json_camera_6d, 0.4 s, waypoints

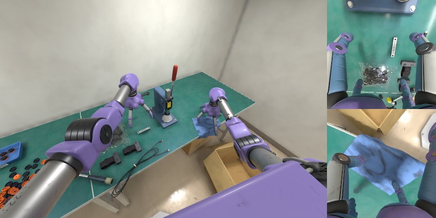R 357 97 1000, 0 73 69, -99 11 -12, 104, tips 0 -62 178, 146 0 157, 0 62 179, -146 0 157. L -193 39 879, 0 72 69, 98 13 -13, 195, tips 0 110 179, 110 0 179, 0 -110 179, -110 0 179. Camera 784, 0 -72 -69
{"right": {"position": [0.357, 0.097, 1.000], "rotation": [0.160, 0.680, -0.716, -0.987, 0.108, -0.118], "gripper": 0.104, "thumb": [0.000, -0.062, 0.178], "index": [0.146, 0.000, 0.157], "middle": [0.000, 0.062, 0.179], "ring": [-0.146, 0.000, 0.157]}, "left": {"position": [-0.193, 0.039, 0.879], "rotation": [0.187, -0.679, 0.710, 0.982, 0.129, -0.134], "gripper": 0.195, "thumb": [0.000, 0.110, 0.179], "index": [0.110, 0.000, 0.179], "middle": [0.000, -0.110, 0.179], "ring": [-0.110, 0.000, 0.179]}}

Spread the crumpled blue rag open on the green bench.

{"right": {"position": [0.357, 0.104, 1.007], "rotation": [0.161, 0.685, -0.711, -0.987, 0.110, -0.117], "gripper": 0.104, "thumb": [0.000, -0.062, 0.178], "index": [0.146, 0.000, 0.157], "middle": [0.000, 0.062, 0.179], "ring": [-0.146, 0.000, 0.157]}, "left": {"position": [-0.193, 0.039, 0.879], "rotation": [0.186, -0.679, 0.710, 0.982, 0.129, -0.135], "gripper": 0.195, "thumb": [0.000, 0.110, 0.179], "index": [0.110, 0.000, 0.179], "middle": [0.000, -0.110, 0.179], "ring": [-0.110, 0.000, 0.179]}}
